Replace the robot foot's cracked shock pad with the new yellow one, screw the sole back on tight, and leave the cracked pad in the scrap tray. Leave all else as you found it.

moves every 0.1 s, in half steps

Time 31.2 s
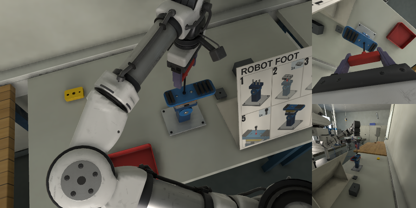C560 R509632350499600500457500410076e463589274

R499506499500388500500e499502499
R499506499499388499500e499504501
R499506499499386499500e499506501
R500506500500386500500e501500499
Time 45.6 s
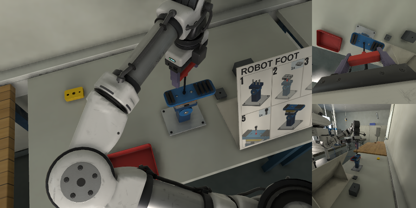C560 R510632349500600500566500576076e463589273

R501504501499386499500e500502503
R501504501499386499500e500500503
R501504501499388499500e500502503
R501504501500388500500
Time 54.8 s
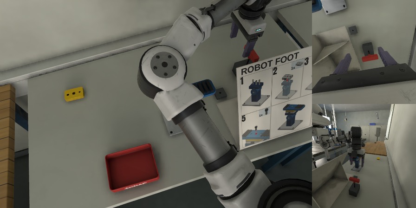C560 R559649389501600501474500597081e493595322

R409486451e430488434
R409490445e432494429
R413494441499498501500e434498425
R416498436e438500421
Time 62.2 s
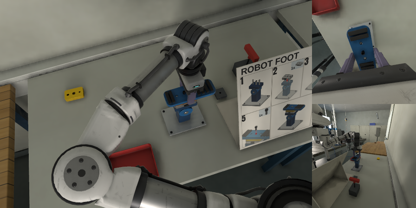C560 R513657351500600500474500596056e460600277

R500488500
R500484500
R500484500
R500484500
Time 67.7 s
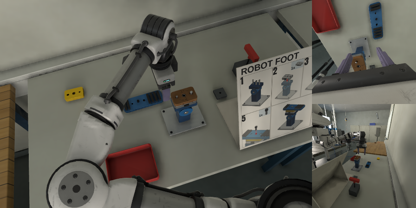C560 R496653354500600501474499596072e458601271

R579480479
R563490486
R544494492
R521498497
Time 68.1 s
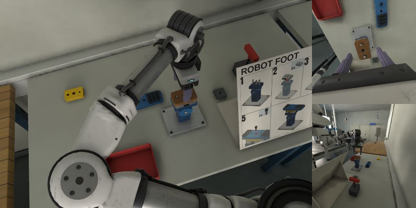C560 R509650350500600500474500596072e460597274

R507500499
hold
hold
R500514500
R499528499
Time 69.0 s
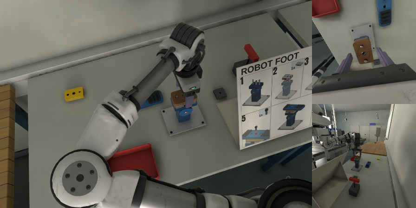C560 R510659350500600500474500596072e459601275

R500512500
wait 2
R500500500500500500460
R500500500500500500460
R500500500500500500460
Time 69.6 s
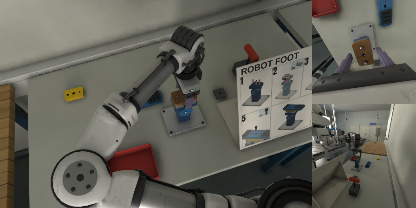C560 R510661350500600500474500596072e459602275

hold
R500500500500500500460
R500500500500500500460
R500500500500500500490
R500500500500500500490
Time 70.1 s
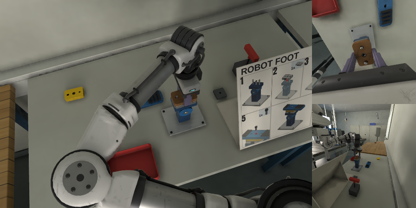C560 R510661350500600500474500596048e459602275

R500494500500500500490
R500484500e503486497
R500474500
R500470500
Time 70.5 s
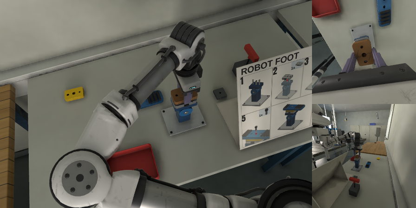C560 R510657350500600500474500596048e460600275

R500470500
R500470500
R500478500
hold
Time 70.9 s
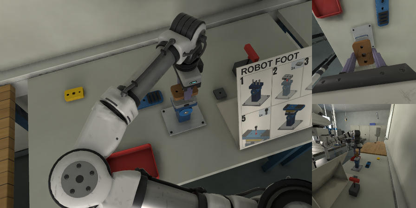C560 R510651350500600500474500596048e460598274

R500498500
hold
hold
R484492485
R464486470
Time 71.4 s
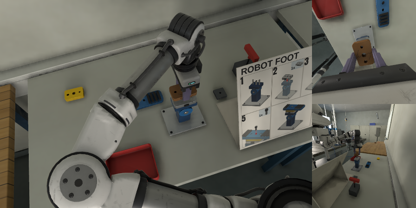C560 R508650348500600500474500596048e460598273

R443488450e487502424
R430496436
R424514429500502500500
R425530428
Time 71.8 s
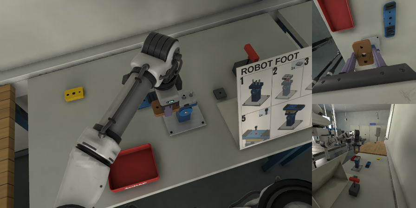C560 R495651337500600501474500597048e457601255

R426544429500504500500e498538404
R429552432e504540407
R430558436499502501500e506544413
R432560438499502501500e512542418
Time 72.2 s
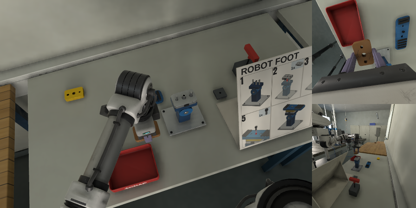C560 R478663320500600500476500597048e457610234

R432562441e516538423
R433560442500502500500
R436558445500502500500
R440556449500502500500
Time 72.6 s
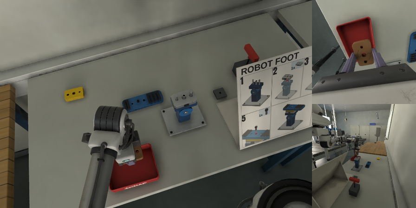C560 R464676308501600501478500598048e461619219

R453544461
R470528473
R485512487
hold
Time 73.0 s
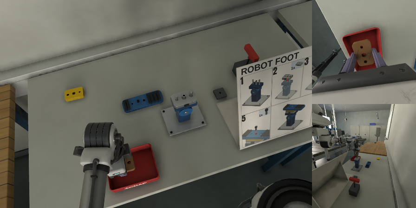C560 R459681303501600501478500598048e464624213

hold
hold
R515504489e506490492
R528510480e512494478
R526532478
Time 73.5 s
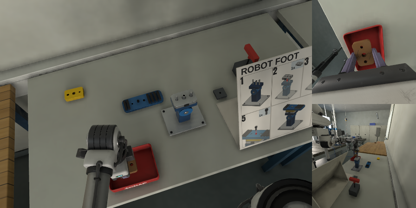C560 R461682302500600500478500598048e465623211

R519552485
R510556493
R506546497
R501532499
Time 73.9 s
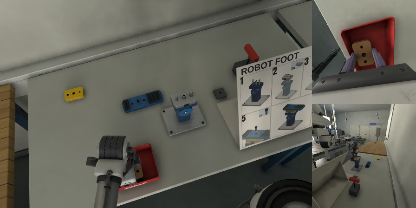C560 R464693299501600500478500598048e466629209

R500522500
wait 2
R500500500
hold
R500500500500500500521
hold
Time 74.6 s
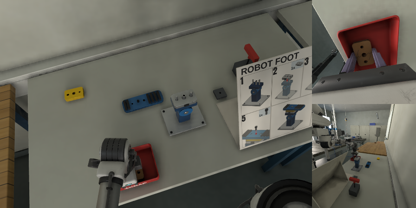C560 R464695299501600500478500598048e466630209

hold
hold
hold
hold
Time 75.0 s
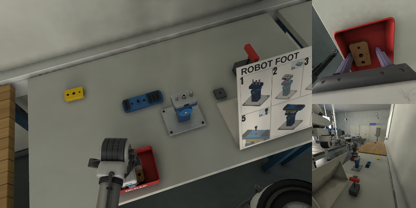C560 R464695299501600500478500598069e466630209

R500496500
R500478500
R499456501500500500504
R497432511
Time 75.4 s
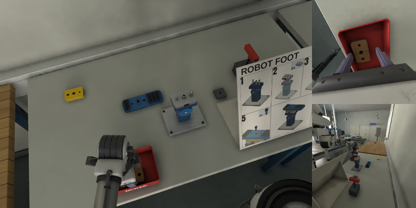C560 R464691299501600501478500598069e466628209

R495422527e486452526
R486432556
R477450581
R473470598
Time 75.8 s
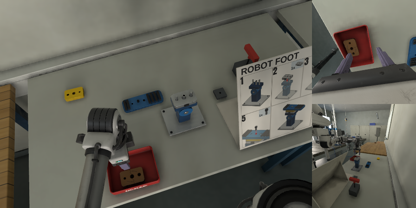C560 R460676313501600500478500598073e461620219

R473486604
R472496608e472492608
R470502609e479494610
R469508608e486500608
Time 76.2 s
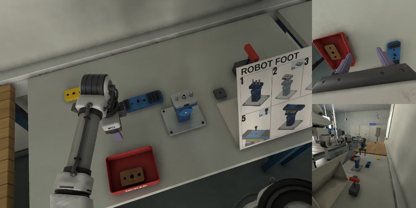C560 R455675333501600500478500598073e455619242

R470514606e493506604
R470518606e499512605
R469520608e506510606
R469522608
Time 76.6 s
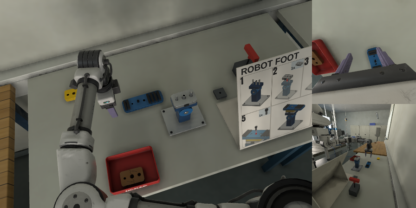C560 R448678358501600500478500598073e454621265

R469522605
R470518601
R474516592
R479514571e531502578
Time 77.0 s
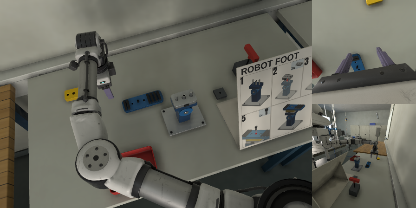C560 R443682379502600500478500598073e460624288

R484512547
R491506522
R495500507
hold
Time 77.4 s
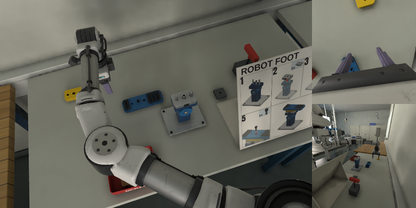C560 R441683383501600500478500598073e463624295

hold
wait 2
B501502500
B505508500
B511517500
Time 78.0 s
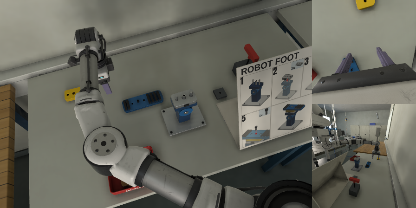C560 R440683383500600500478500598073e461624295

B516525500
B521532501
B523536501
B525538500
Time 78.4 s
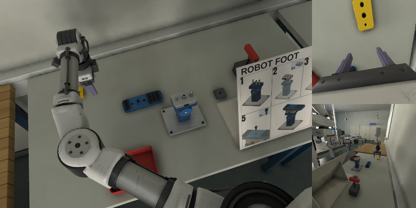C560 R424683383500600500478500598073e446624295

B524537500
B523534501
B519529501
B515523500
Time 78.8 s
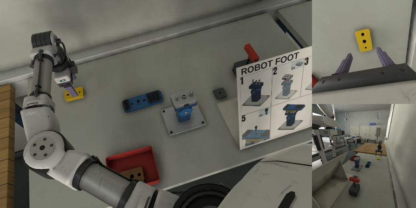C560 R406683382501600500478500598073e429624294

B510515500
hold
hold
R503498500
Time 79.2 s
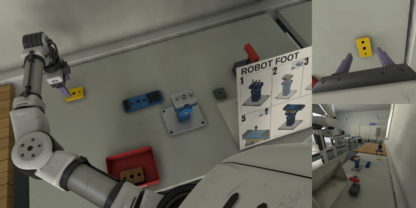C560 R402683382501600500478500598073e424624294

hold
hold
hold
hold
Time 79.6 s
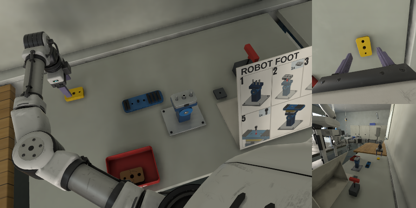C560 R402683382501600500478500598073e424624294

E498500
E482496
E452490
E418483
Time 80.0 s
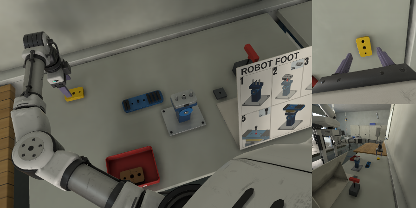C560 R402683382501600500478500598073e424624294

E390477
E378474
E384475
E408481
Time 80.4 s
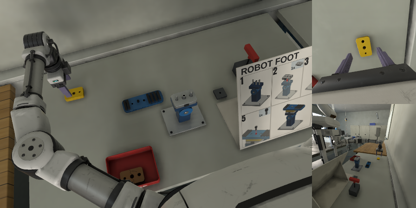C560 R402683382501600500478500598073e424624294

E444488
hold
hold
hold
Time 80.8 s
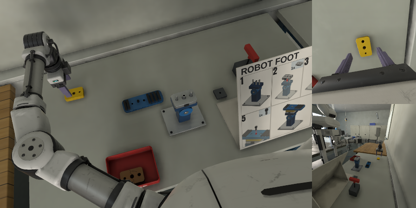C560 R402683382501600500478500598073e424624294

hold
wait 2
R500516502e500502502
R502536502e500512502
R504552502500502500500e500520502
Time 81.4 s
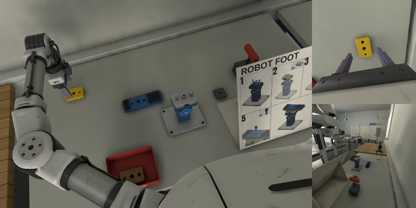C560 R402686383501600501478500598073e424625295

R502558502
R502544502
R502530500
R500514500
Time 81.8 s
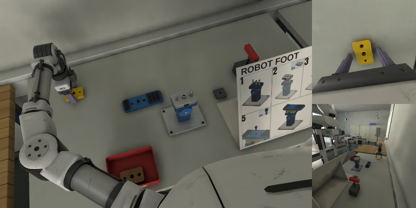C560 R403696383501600500479500598073e424630295

R500506500
hold
R500500500500500500460
R500498500500500500460
R500500500500500500460
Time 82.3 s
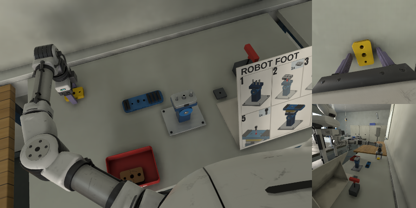C560 R402697383500600500479500598073e424630295

R500500500
R500500500500500500460
R500500500500500500460
R500500500500500500490
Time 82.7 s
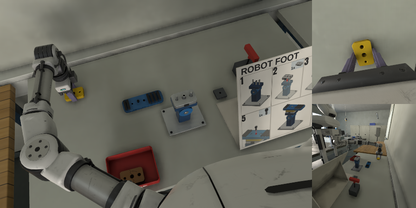C560 R402697383500600500479500598048e424630295

R500500500500500500490
R500496500500500500490
R500478500
R500458500
R498452500
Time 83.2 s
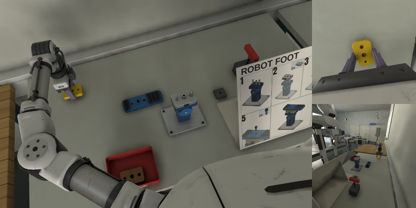C560 R403691383500600500479500598048e424628295

R498458500
R498474500
hold
hold
hold
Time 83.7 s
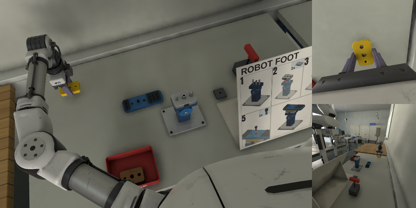C560 R402686383501600500479500598048e424626295

R521492494500502500500e493490487
R543482486500510500500e488482473
R572468478500532500500e485476465
R591460472500556500500e485476463
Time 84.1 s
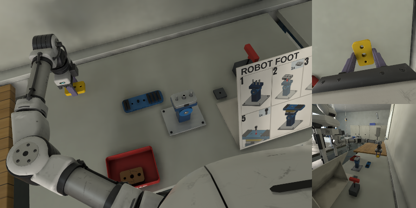C560 R411683380500600501489499599048e422623290

R597454469500574498500e487474467
R593456468498584498500e491480471
R591460470498590498500e494480477
R591462472498590500500
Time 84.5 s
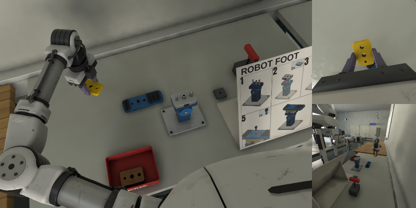C560 R431674374500600500546499589048e420618284

R591460470500590500500
R591460470500590500500e500486496
R591460470498590500500e502484500
R591460472498588500500e505488511
